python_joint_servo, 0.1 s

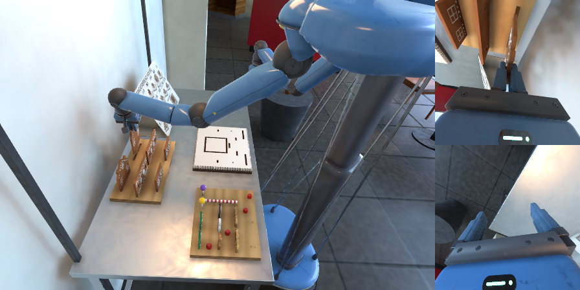R joints 4 28 87 0 -115 -4, 584 -255 184, 0 0 -100, 0 100 0, 94. L joints 39 41 58 24 -94 -76, 605 529 175, 31 -26 -91, 63 77 0, 12. Torso joints 786. Base. Camera -312 860 872, 55 -53 -65, -64 -76 7
right.servo_j([0.078, 0.485, 1.527, 0.000, -2.009, -0.078])
right.gripper.move(0.094)
left.servo_j([0.685, 0.724, 1.015, 0.412, -1.648, -1.322])
left.gripper.move(0.012)
torso.move(0.786)
base.move(0.000, 0.000, 0.000)

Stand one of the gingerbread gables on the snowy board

right.servo_j([0.079, 0.483, 1.530, 0.000, -2.010, -0.079])
left.servo_j([0.693, 0.658, 1.246, 0.470, -1.761, -1.136])
left.gripper.move(0.000)
